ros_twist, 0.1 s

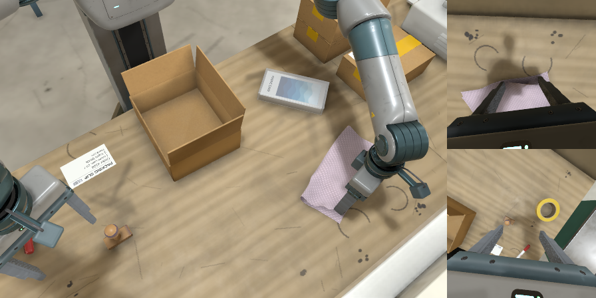R 619 -401 243, 0 0 -100, 34 -94 0, 101. L 809 172 15, 0 -2 -100, 17 -99 2, 91. Camera 884 -258 809, -40 27 -88, 57 82 -1

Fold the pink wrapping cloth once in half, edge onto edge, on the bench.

right_twist: {linear: {x: 0.000, y: 0.000, z: 0.000}, angular: {x: 0.00, y: 0.00, z: 0.00}}
right_gripper: {position: 0.101}
left_twist: {linear: {x: 0.003, y: -0.018, z: -0.001}, angular: {x: 0.04, y: 0.01, z: 0.00}}
left_gripper: {position: 0.099}
